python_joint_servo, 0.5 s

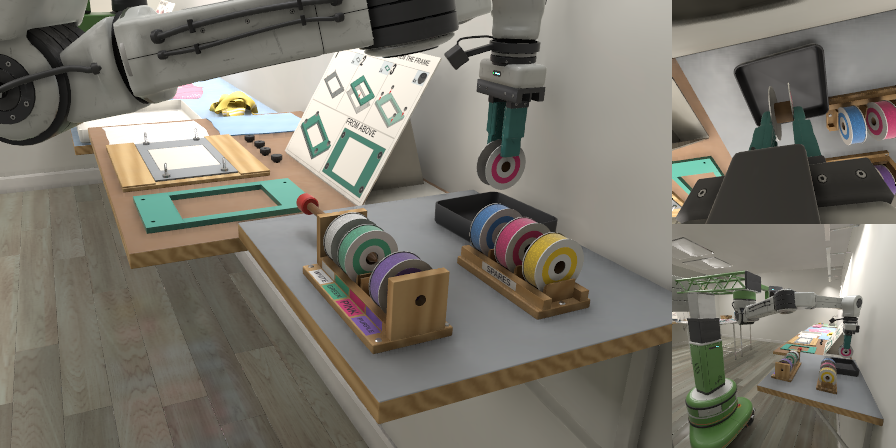R joints 27 102 -92 80 103 -90 50, 949 73 137, 0 0 -100, 5 -100 0, 24. Torso joints 355. Camera 381 -721 383, 33 87 -37, 94 -35 1
arm.servo_j([0.467, 1.786, -1.612, 1.399, 1.793, -1.570, 0.881])
arm.gripper.move(0.024)
torso.move(0.355)

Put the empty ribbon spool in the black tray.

arm.servo_j([0.477, 1.717, -1.678, 1.436, 1.734, -1.488, 0.898])
arm.gripper.move(0.013)
